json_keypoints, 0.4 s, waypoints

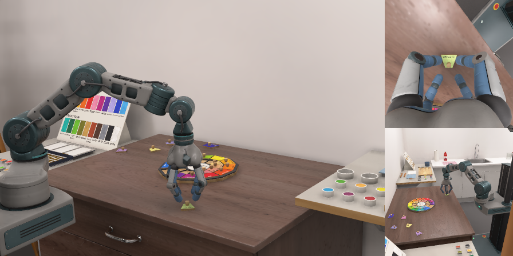R 410 -311 896, 0 0 -100, 6 100 0, 49, tips 0 -34 157, 34 0 157, 0 34 158, -34 0 157. Base. Camera -853 -1314 1508, 77 59 -25, 60 -80 -5
{"arm": {"points": [410.0, -310.6, 1016.5, 407.8, -345.4, 896.6, 412.2, -276.4, 896.4], "thumb": [0.0, -34.0, 157.2], "index": [34.1, 0.0, 157.3], "middle": [0.0, 34.2, 157.5], "ring": [-34.3, 0.0, 157.5]}, "base": [0.0, 0.0, 0.000]}

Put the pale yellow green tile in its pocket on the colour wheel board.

{"arm": {"points": [410.9, -310.3, 995.6, 409.5, -327.8, 875.7, 412.0, -293.2, 875.6], "thumb": [0.0, -15.1, 157.3], "index": [15.3, 0.0, 157.5], "middle": [0.0, 15.3, 157.6], "ring": [-15.4, 0.0, 157.6]}}
